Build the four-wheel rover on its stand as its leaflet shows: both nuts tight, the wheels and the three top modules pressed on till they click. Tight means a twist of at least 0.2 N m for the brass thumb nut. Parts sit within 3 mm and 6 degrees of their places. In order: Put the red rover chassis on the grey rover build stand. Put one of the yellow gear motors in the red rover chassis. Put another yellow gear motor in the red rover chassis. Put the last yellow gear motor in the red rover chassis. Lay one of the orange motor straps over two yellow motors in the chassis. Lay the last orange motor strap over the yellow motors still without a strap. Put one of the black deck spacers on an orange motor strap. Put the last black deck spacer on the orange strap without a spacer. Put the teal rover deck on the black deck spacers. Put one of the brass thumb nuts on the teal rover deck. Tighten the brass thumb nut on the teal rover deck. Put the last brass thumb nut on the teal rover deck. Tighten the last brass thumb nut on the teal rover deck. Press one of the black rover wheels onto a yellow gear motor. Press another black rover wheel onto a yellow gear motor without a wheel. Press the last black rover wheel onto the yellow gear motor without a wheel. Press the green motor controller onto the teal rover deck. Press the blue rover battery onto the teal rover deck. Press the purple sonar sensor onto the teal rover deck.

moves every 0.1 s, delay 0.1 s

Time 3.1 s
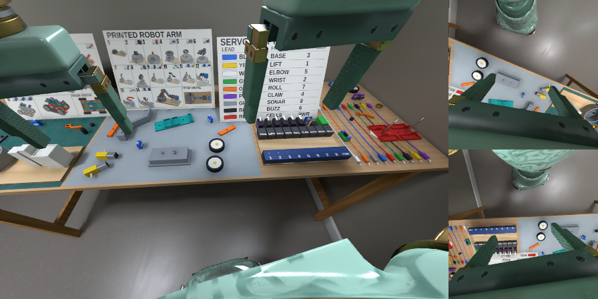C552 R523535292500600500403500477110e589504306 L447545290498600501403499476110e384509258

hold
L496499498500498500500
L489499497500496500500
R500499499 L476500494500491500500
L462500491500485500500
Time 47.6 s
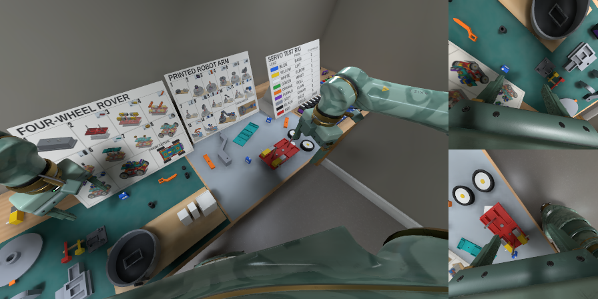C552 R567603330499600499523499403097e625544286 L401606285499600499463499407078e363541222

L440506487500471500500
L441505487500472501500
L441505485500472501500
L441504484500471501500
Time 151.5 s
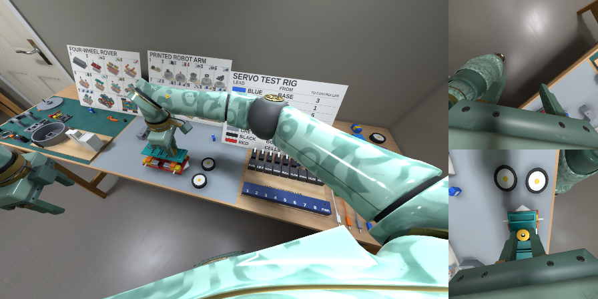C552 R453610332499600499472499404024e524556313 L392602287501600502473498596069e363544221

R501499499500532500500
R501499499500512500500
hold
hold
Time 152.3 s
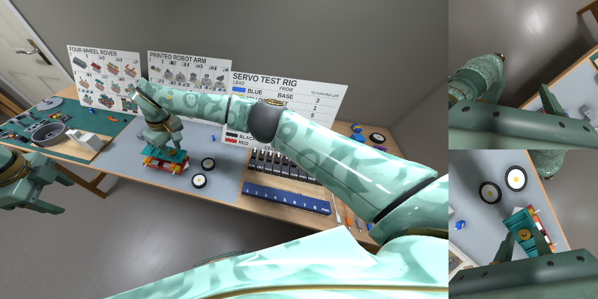C552 R454610332499600500446499416036e524557313 L392602287501600502473498596069e363544221

R500500499500496500500
R500500499501478500500
R501500500501458500500
R500500500500448500500
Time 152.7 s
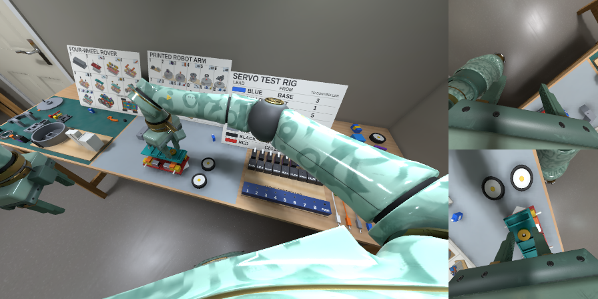C552 R454610332499600500474500403036e524555313 L392602287501600502473498596069e363544221

R500500500500447500500
R500499499500447500500
R501499499500446500500
R501498500500446500500
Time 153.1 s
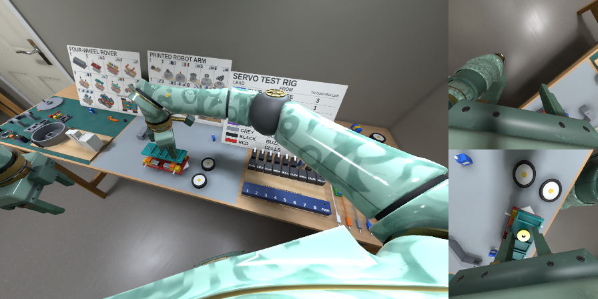C552 R453610331499600499551500414036e524551314 L392602287501600502473498596069e363544221

R501499500500447500500
R500499500500447500500
R500500500500447500500
R500499500501446500500
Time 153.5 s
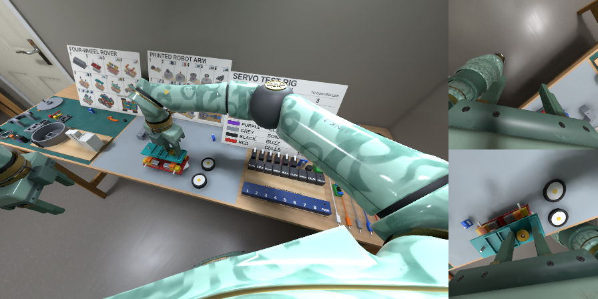C552 R453610331500600499597500475036e524547315 L392602287501600502473498596069e363544221

R500499499500446500500
R500499499500447500500
R500499500500447500500
R500499500500446501500
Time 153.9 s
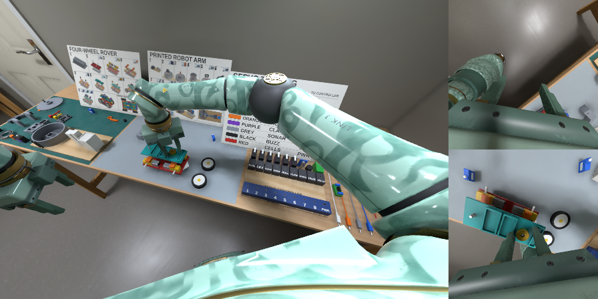C552 R454610331501600500586499552036e523544315 L392602287501600502473498596069e363544221

R500499499500447501500e501498501
R501500499500447500500
R500500499500447500500
R500499500500447500500
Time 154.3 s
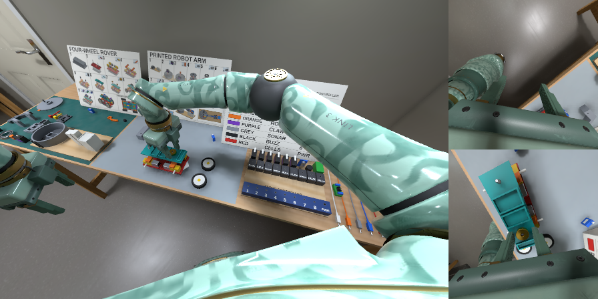C552 R454610331500600500524500597036e523542315 L392602287501600502473498596069e363544221

R500499500500446500500
R500500500500446500500
R500500500500447500500
R501499500500447500500
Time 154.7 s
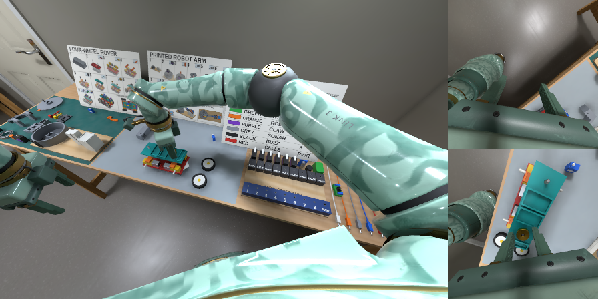C552 R454610331500600500448500585036e522540314 L392602287501600502473498596069e363544221

R501499500500446500500
R501499500500446500500
R500499499500447500500
R500500499500447500500
